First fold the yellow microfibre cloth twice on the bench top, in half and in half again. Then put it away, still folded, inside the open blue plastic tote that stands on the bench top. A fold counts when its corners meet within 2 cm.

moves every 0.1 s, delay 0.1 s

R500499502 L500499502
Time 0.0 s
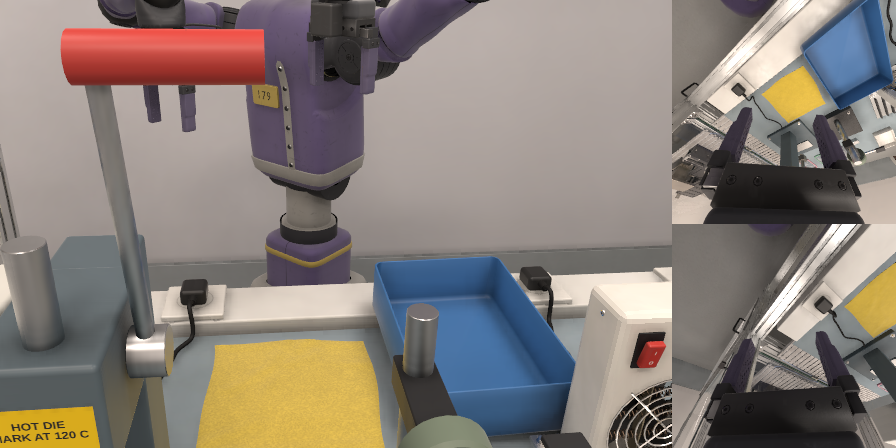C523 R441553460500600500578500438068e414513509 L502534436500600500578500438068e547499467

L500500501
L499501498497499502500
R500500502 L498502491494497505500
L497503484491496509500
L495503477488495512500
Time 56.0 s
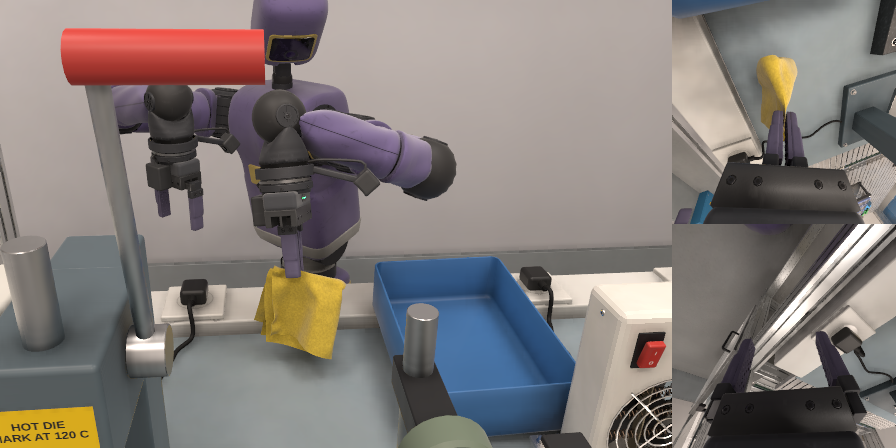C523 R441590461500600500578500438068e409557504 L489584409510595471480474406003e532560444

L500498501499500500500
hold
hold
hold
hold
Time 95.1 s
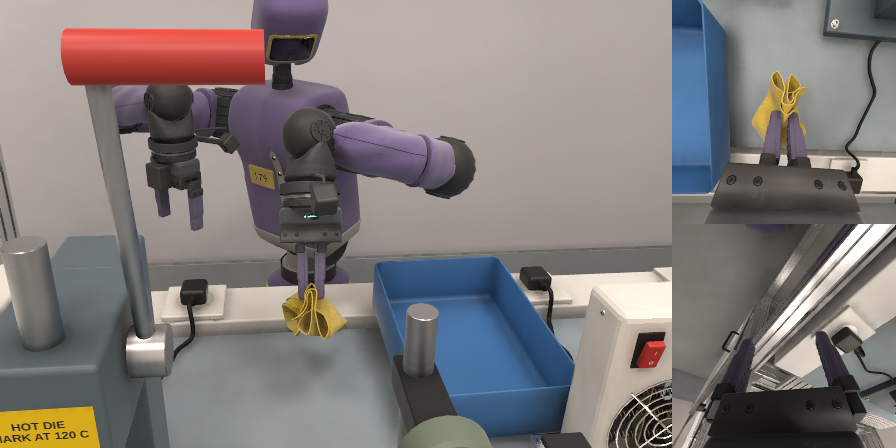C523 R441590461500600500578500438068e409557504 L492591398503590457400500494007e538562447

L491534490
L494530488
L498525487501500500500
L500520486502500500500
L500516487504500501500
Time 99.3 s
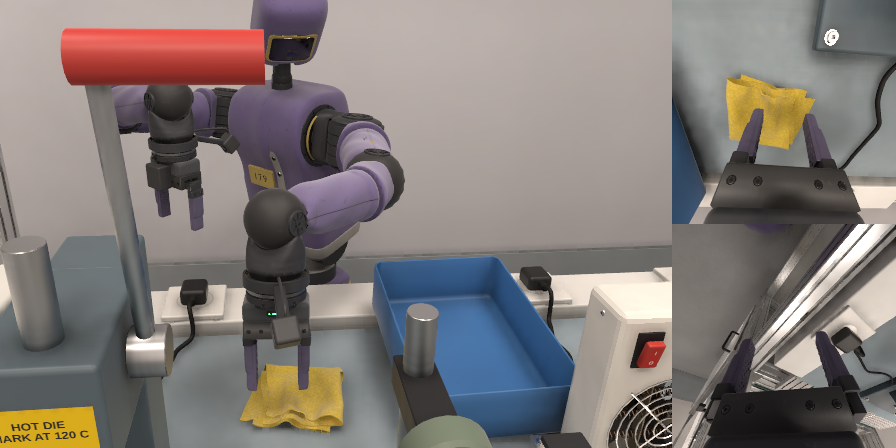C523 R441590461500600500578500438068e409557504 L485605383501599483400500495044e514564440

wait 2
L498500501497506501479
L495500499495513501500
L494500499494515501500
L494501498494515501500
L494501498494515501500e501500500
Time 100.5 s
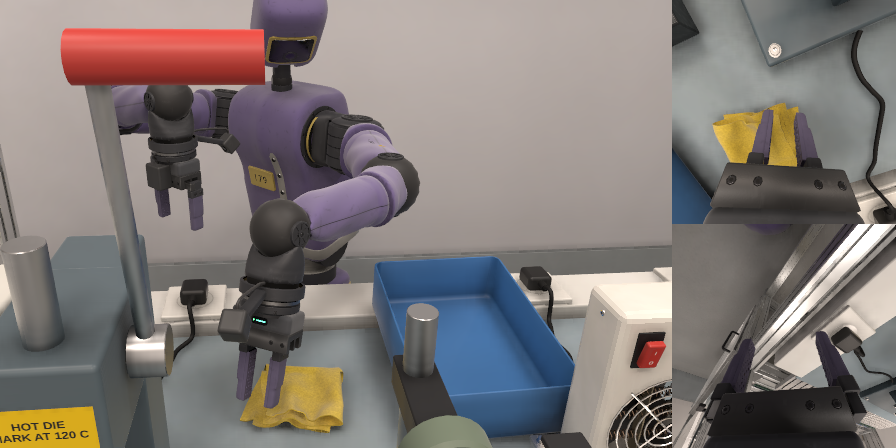C523 R441590461500600500578500438068e409557504 L479608378486594468410501543023e519566440

L495511499497509501500
L497512500
L498510502
L500507502
L501503502
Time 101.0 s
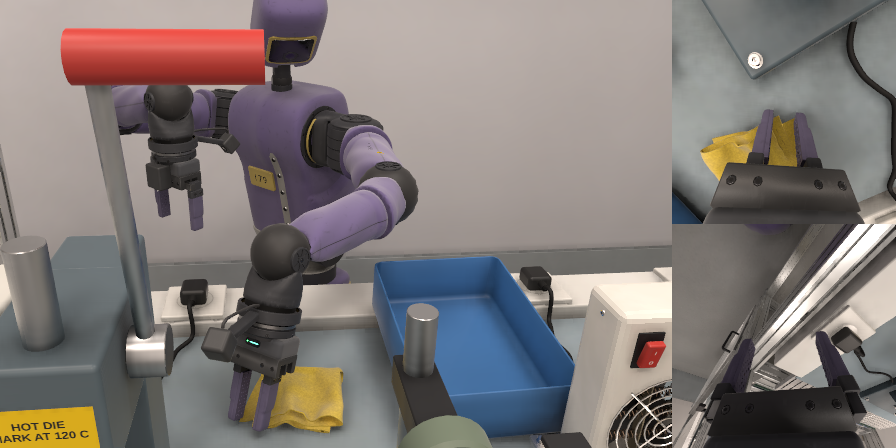C523 R441590461500600500578500438068e409557504 L477614377482593467413501550023e519569440

hold
hold
L499502503500500500497
L498502504
L497502504
L497502504500499500497
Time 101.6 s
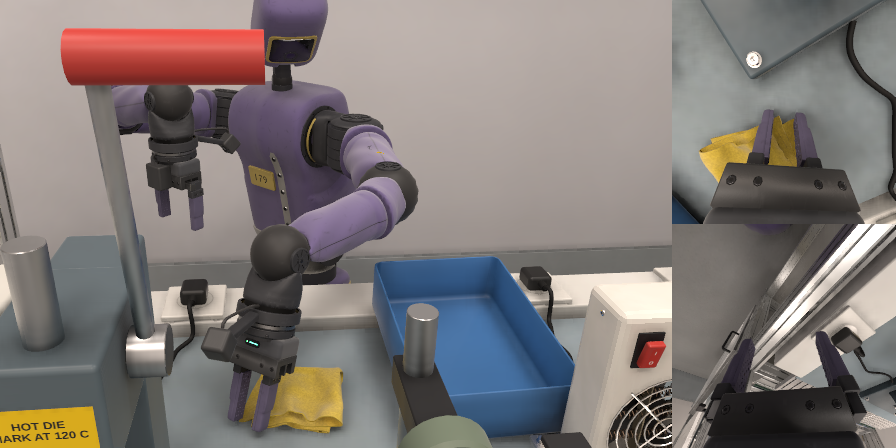C523 R441590461500600500578500438068e409557504 L477614377482592466413501550020e518569440

hold
L500502503501500500497
L500502503
L500502503500500500497
hold
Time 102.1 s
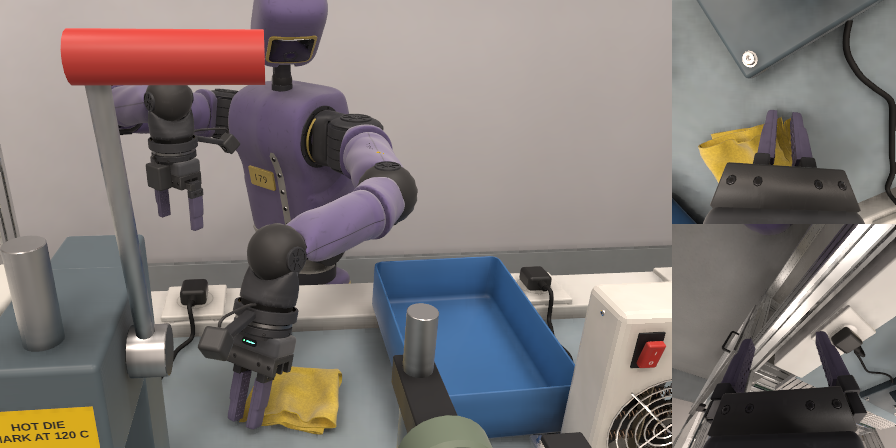C523 R441590461500600500578500438068e409557504 L476614378482592466413501550012e518569440

hold
L500497502
L500492503501499500500
L502486504502497500500
L504483505503493499500
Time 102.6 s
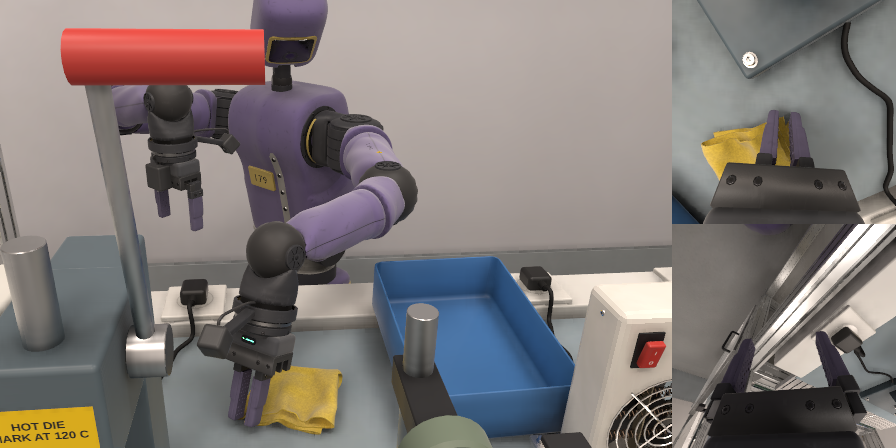C523 R441591460500600500578500438068e409557504 L476612378483593467413501549012e518567440

L506486506504489499500
L508490506505487499500
L512493507506486498500
L513495507505486498500
L513497507504488499500
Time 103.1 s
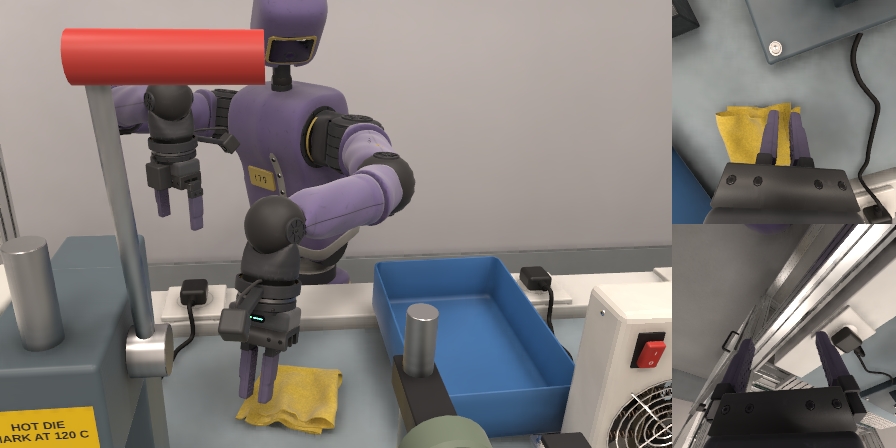C523 R441590460500600500578500438068e409557504 L481606380492596472404500528012e517565440

L512498507504491499500
L508499505502495499500
hold
L500499503
hold
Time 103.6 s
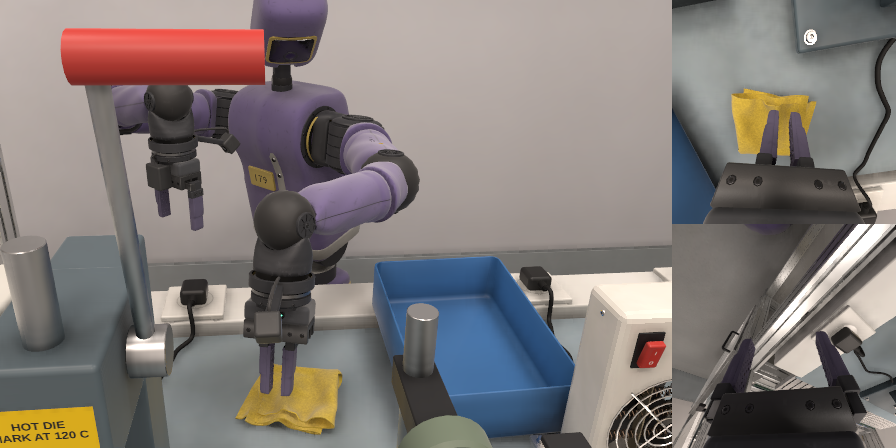C523 R441590461500600500578500438068e409557504 L485606381496597476401500517012e519564440

L501499501500500500539
L505500494499503501500
L508502488498505502500
L508507488497504502500
L507512492498503502500
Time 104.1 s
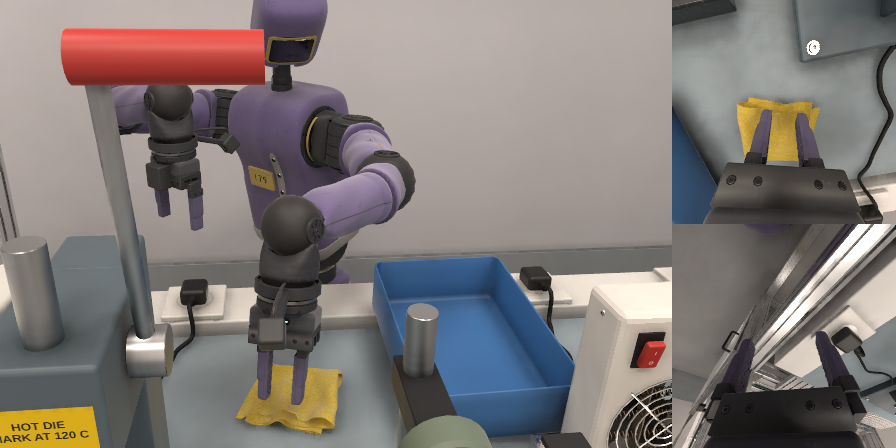C523 R441590460500600500578500438068e409557504 L487607377493596475402498521040e516565440

L505513497
L502512501
L500510504
L499507505
L500503504
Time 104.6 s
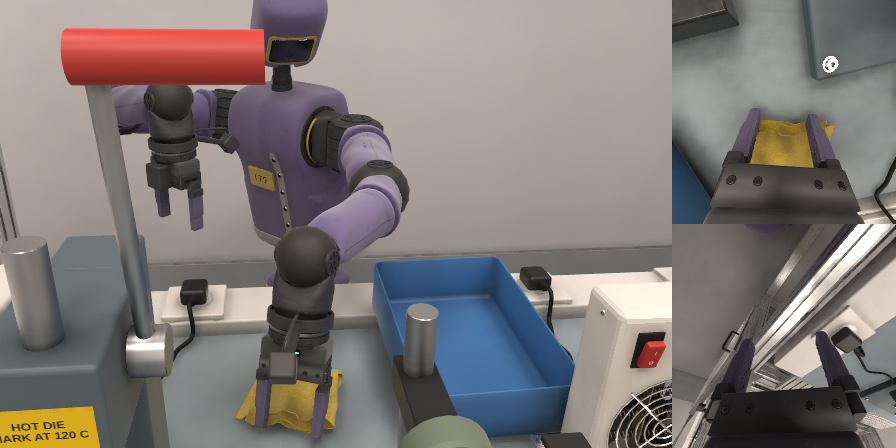C523 R441590461500600500578500438068e409557504 L489614374491596474403497523051e516568439

L500502503500500500497
L500502503500500500490
L500502503500500500497
L500502503500500500509
hold
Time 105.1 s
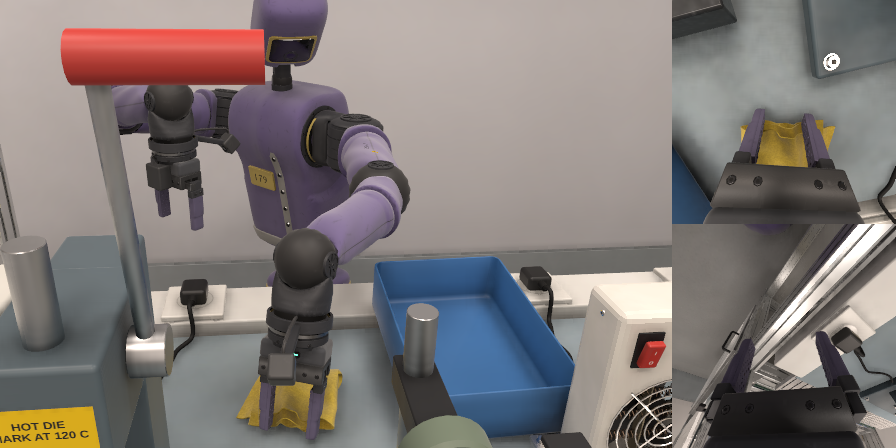C523 R441590461500600500578500438068e409557504 L489614375491596473403498524046e516568439

hold
hold
L501502503500500501518
hold
hold
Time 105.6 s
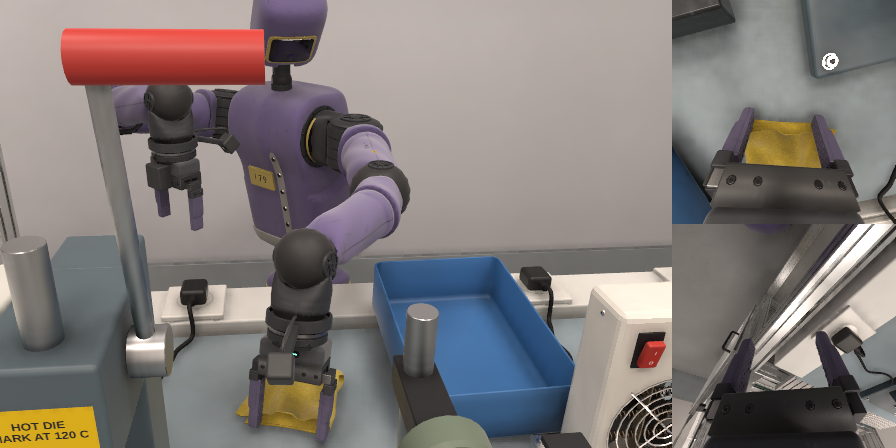C523 R441590461500600500578500438068e409557504 L489614375491596473403498524067e516568439

hold
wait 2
L500496501
L500490501
L497482503
L493477507500499500500
